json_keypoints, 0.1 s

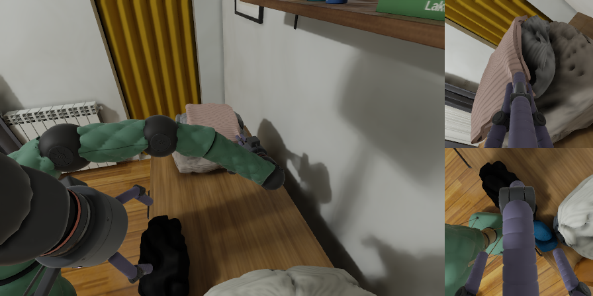R 387 264 317, -16 44 -88, 81 57 14, 102. L 290 814 150, -78 63 -5, 56 66 -50, 7. Camera 632 164 645, -44 67 -59, 85 53 -3
{"right": {"points": [406.8, 211.1, 423.0, 337.8, 229.5, 309.0, 436.7, 299.0, 325.5]}, "left": {"points": [382.7, 739.0, 155.6, 297.2, 823.3, 142.8, 282.0, 805.6, 156.4]}}

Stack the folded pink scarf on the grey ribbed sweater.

{"right": {"points": [407.3, 211.0, 422.9, 338.2, 229.4, 308.9, 437.1, 298.9, 325.4]}, "left": {"points": [388.4, 733.8, 156.6, 302.8, 818.0, 143.7, 287.7, 800.5, 157.1]}}
